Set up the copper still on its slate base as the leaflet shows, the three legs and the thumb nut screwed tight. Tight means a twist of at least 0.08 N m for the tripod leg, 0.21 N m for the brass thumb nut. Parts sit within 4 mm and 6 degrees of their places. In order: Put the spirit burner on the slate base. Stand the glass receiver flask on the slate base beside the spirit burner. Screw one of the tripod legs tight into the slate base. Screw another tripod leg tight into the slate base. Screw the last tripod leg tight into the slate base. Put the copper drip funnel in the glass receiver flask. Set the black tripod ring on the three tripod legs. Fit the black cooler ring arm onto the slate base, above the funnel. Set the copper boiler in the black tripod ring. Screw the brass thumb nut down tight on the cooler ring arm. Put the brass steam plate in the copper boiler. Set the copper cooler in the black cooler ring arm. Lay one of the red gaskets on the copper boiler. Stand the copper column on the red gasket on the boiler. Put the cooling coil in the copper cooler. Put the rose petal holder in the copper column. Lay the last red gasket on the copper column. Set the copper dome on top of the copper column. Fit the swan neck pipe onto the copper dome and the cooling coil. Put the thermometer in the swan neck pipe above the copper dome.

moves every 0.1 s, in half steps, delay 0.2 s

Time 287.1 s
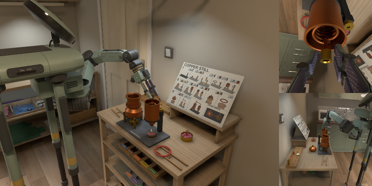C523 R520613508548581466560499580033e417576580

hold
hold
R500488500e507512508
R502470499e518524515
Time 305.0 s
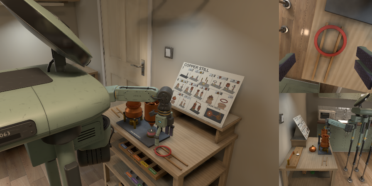C523 R534665470500600499560501580108e445608484

R501518502e500508500
R500506500
hold
hold
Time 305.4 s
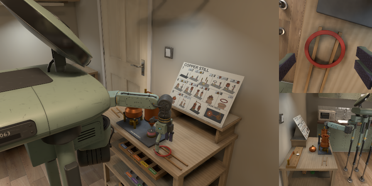C523 R534670471500600500560500580108e445611485

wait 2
R500498500
hold
R500498500
hold
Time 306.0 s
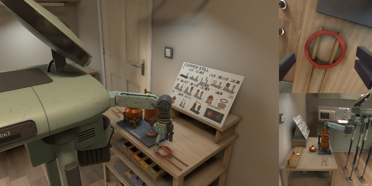C523 R534670471500600500560500580108e445611485

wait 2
R500512500
R499524498
R501532497
R502532499
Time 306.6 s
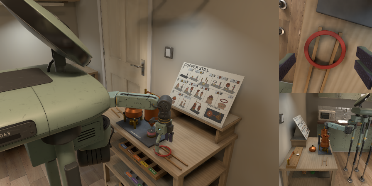C523 R534672471500600500560500580108e444612485

R500522500
R498512501
hold
hold
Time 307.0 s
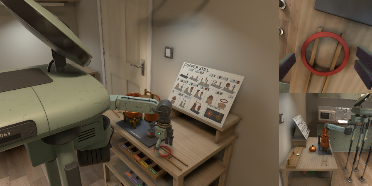C523 R534677471500600500560500580108e445615485

hold
R500500500500500500474
hold
hold
hold
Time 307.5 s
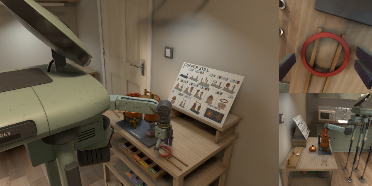C523 R534677471500600500560500580103e445615485

hold
hold
hold
hold
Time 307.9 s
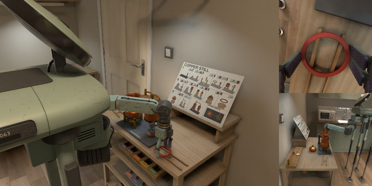C523 R534677471500600500560500580090e445615485

hold
hold
R500486500
R500468500
R500440500e501464497
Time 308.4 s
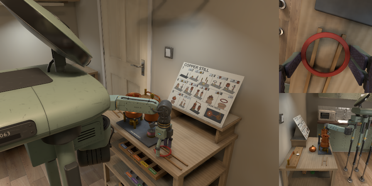C523 R534676471500600500560500580090e445615485

R501416502e505452496
R499398503e500446494
R497390503e504448492
R498386505e503446490
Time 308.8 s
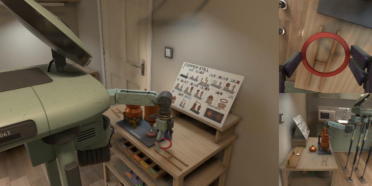C523 R534657471500600500560500580090e444606484

R498384507e507444489
R495388508e510446488
R493388511e508448486
R491388516e509448484
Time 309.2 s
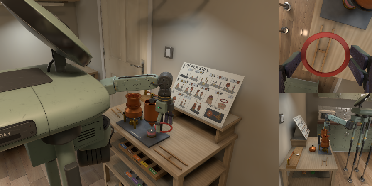C523 R533632473500600500560500580090e445594482

R489388521e508448482
R485390529e508452482
R480396537e506456483
R470424552e498472488
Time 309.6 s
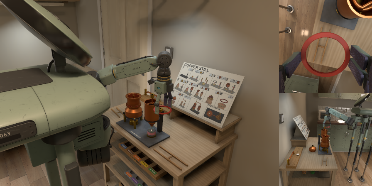C523 R531611477500600500560500580090e446583478

R460450566e486488492
R452484584e475504496
R449506593e471510498
R444518597e470514498
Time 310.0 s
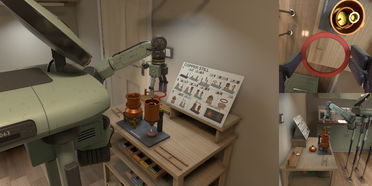C523 R523600490501600499560500580090e444580476

R441518601e471510498
R442518598e475492490
R441520601e482492492
R441520601e494504500
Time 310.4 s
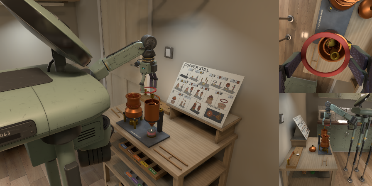C523 R511603510500600499560501580090e438582475

R442522602e503514508
R444532597e506516511
R448546590e504524511
R460564570e496532512
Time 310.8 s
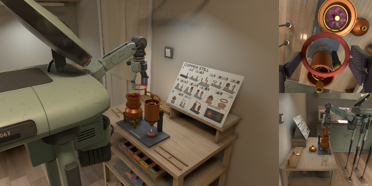C523 R499608531501600499560501580090e438584476

R472574551
R487564528
R497542510
R499520503
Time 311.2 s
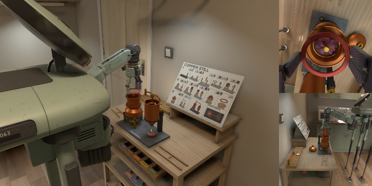C523 R493622543500600499560500580090e437591479

R498508501
hold
hold
R502500499
